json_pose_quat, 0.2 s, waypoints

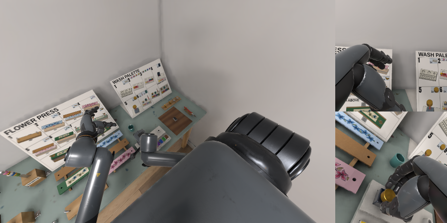R 424 -96 861, 1 0 -100, 100 -2 1, 25, tips 17 26 124, 25 68 125, 6 67 125, -14 43 56. L 548 -7 1073, 42 -64 -65, -91 -29 -30, 96, tips 17 13 122, 29 -106 123, 6 -107 125, -18 -107 121. Base. Camera 108 -46 1535, 48 -38 -79, -62 -78 0
{"right": {"position": [0.424, -0.096, 0.861], "rotation": [0.006, 0.716, 0.698, 0.003], "gripper": 0.025, "thumb": [0.017, 0.026, 0.124], "index": [0.025, 0.068, 0.125], "middle": [0.006, 0.067, 0.125], "ring": [-0.014, 0.043, 0.056]}, "left": {"position": [0.548, -0.007, 1.073], "rotation": [0.121, 0.694, -0.584, 0.403], "gripper": 0.096, "thumb": [0.017, 0.013, 0.122], "index": [0.029, -0.106, 0.123], "middle": [0.006, -0.107, 0.125], "ring": [-0.018, -0.107, 0.121]}, "base": [0.000, 0.000, 0.000]}

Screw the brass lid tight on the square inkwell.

{"right": {"position": [0.424, -0.095, 0.863], "rotation": [0.005, 0.555, 0.832, 0.004], "gripper": 0.037, "thumb": [0.017, 0.018, 0.124], "index": [0.026, 0.075, 0.125], "middle": [0.006, 0.075, 0.125], "ring": [-0.014, 0.042, 0.061]}, "left": {"position": [0.548, -0.008, 1.072]}, "base": [0.001, 0.000, 0.000]}
